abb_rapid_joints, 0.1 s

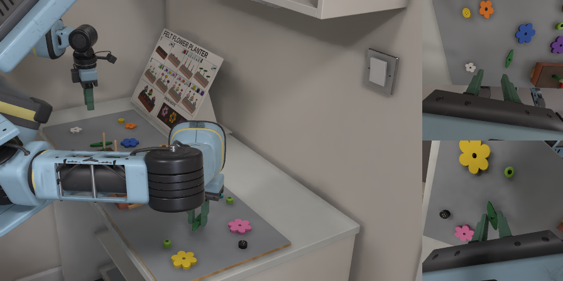R joints 139 61 -118 113 -86 76 17, 470 -324 48, 0 0 -100, -54 84 0, 20. L joints 130 51 -94 99 97 -93 28, 530 285 132, 0 0 -100, -34 -94 0, 40. Torso joints 355. Base. Camera -214 -1161 784, 59 68 -44, 76 -65 1
T_ROB_R: MoveAbsJ [138.9,61.1,-118.0,112.8,-86.4,75.5,16.5], vmax, fine, tool0;
T_ROB_R: g_MoveTo 20.3;
T_ROB_L: MoveAbsJ [130.1,51.3,-93.6,99.1,96.6,-92.7,27.7], vmax, fine, tool0;
T_ROB_L: g_MoveTo 39.6;
Set_torso [355.2];
Set_base [0.0,0.0,0.0];

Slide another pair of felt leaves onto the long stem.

T_ROB_R: MoveAbsJ [144.4,61.1,-117.1,113.3,-81.9,80.0,15.7], vmax, fine, tool0;
T_ROB_R: g_MoveTo 15.7;
T_ROB_L: MoveAbsJ [130.2,51.3,-93.5,99.1,96.6,-92.8,27.7], vmax, fine, tool0;
Set_torso [354.2];
Set_base [0.0,0.2,0.0];
